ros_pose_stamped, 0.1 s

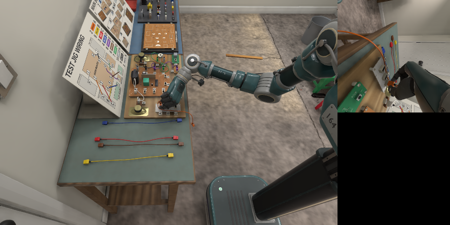R 485 -341 828, 75 3 -66, 0 100 4, 3, tips 15 34 124, 16 59 125, 7 45 62, -10 43 56, -22 42 51. Base. Camera 478 207 1550, -3 -57 -82, -100 3 1
pose: {position: {x: 0.4855, y: -0.3408, z: 0.8283}, orientation: {x: 0.007, y: 0.911, z: 0.021, w: 0.411}}
gripper: {position: 0.0033}
thumb: {thumb_x: 0.0151, thumb_y: 0.0342, thumb_z: 0.1241}
index: {index_x: 0.0156, index_y: 0.0595, index_z: 0.1253}
middle: {middle_x: 0.0068, middle_y: 0.0454, middle_z: 0.0622}
ring: {ring_x: -0.0101, ring_y: 0.0432, ring_z: 0.0557}
little: {little_x: -0.0220, little_y: 0.0420, little_z: 0.0508}
base: {forward: 0.0000, left: 0.0000, turn_left: 0.000}

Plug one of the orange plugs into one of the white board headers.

pose: {position: {x: 0.4854, y: -0.3412, z: 0.8256}, orientation: {x: 0.015, y: 0.911, z: 0.027, w: 0.410}}
gripper: {position: 0.0000}
thumb: {thumb_x: 0.0182, thumb_y: 0.0494, thumb_z: 0.1190}
index: {index_x: 0.0185, index_y: 0.0426, index_z: 0.1192}
middle: {middle_x: 0.0067, middle_y: 0.0450, middle_z: 0.0627}
ring: {ring_x: -0.0103, ring_y: 0.0435, ring_z: 0.0554}
little: {little_x: -0.0213, little_y: 0.0412, little_z: 0.0507}
